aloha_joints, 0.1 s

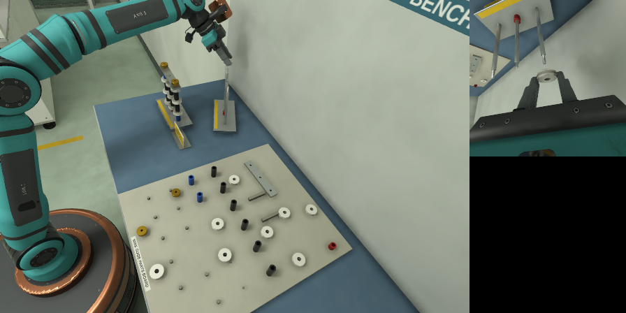R joints -8 14 74 -32 69 57, 893 5 232, 45 -44 -78, 69 72 0, 35. Base. Camera 304 -654 701, 48 45 -75, 76 -64 10
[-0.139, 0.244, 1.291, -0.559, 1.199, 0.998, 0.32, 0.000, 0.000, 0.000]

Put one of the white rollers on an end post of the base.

[-0.138, 0.242, 1.302, -0.561, 1.191, 1.002, 0.23, 0.000, 0.000, 0.000]
